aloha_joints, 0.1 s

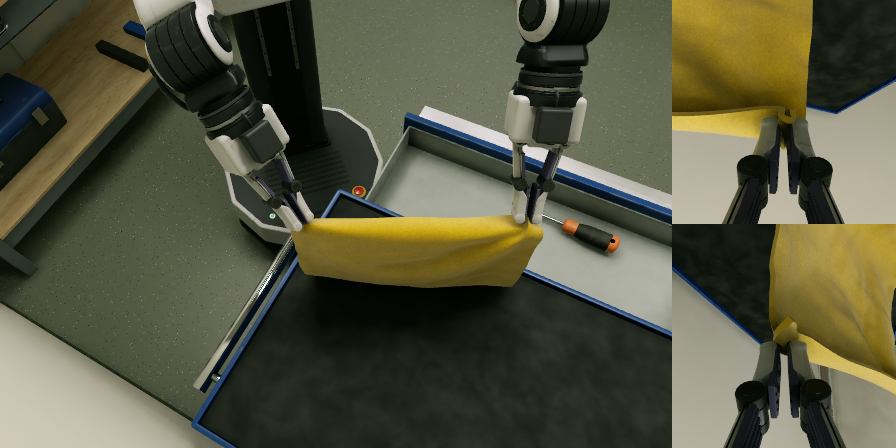R joints 139 -9 67 30 -38 -38, 766 -103 1223, 54 27 -80, -47 88 -2, 5. L joints 123 -3 37 17 -50 -25, 845 162 1223, 57 -22 -79, 37 93 0, 4. Torso joints 700. Camera 1087 -117 1766, -47 9 -88, 28 96 -5
[2.154, -0.059, 0.654, 0.290, -0.878, -0.432, 0.05, 2.427, -0.165, 1.175, 0.520, -0.670, -0.662, 0.05, 0.700]

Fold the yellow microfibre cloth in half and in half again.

[2.149, -0.061, 0.652, 0.293, -0.867, -0.435, 0.00, 2.424, -0.162, 1.177, 0.524, -0.654, -0.667, 0.07, 0.700]
